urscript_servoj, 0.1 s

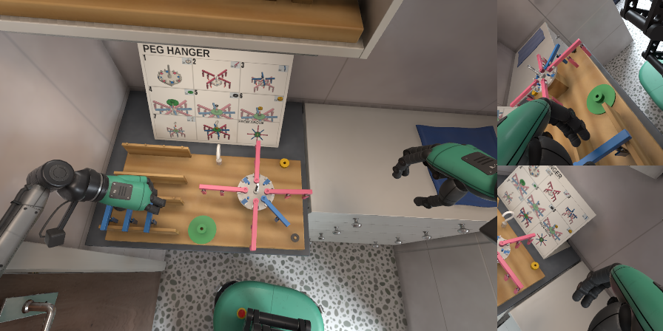R joints 158 35 -133 111 -60 47 -151, 452 -68 348, -1 -1 -100, 87 50 -2, 40, tips 15 19 124, 23 74 125, 7 74 125, -10 41 66, -22 39 60. L joints 49 98 -57 93 133 -75 -95, 360 461 127, 7 1 -100, -15 99 0, 25, tips 15 -27 124, 24 -67 126, 7 -67 125, -10 -40 66, -21 -39 60. Torso joints 321. Base. Camera 256 215 747, 40 2 -92, 18 -98 6
servoj([2.7562, 0.6194, -2.3227, 1.9403, -1.0425, 0.8148, -2.6378]) # right
rq_move(148) # right
set_thumb([0.015, 0.019, 0.124]) # right
set_index([0.023, 0.074, 0.125]) # right
set_middle([0.007, 0.074, 0.125]) # right
set_ring([-0.010, 0.041, 0.066]) # right
set_little([-0.022, 0.039, 0.060]) # right
servoj([0.8576, 1.7061, -1.0028, 1.6233, 2.3157, -1.3044, -1.6666]) # left
rq_move(188) # left
set_thumb([0.015, -0.027, 0.124]) # left
set_index([0.024, -0.067, 0.126]) # left
set_middle([0.007, -0.067, 0.125]) # left
set_ring([-0.010, -0.040, 0.066]) # left
set_little([-0.021, -0.039, 0.060]) # left
set_torso([0.321])
set_base([0.000, 0.000, 0.0000])

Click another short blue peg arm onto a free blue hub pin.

rq_move(149) # right
set_index([0.024, 0.074, 0.126]) # right
servoj([0.8535, 1.7040, -1.0061, 1.6249, 2.3086, -1.2989, -1.6635]) # left
rq_move(187) # left
set_thumb([0.014, -0.026, 0.124]) # left
set_ring([-0.010, -0.040, 0.065]) # left
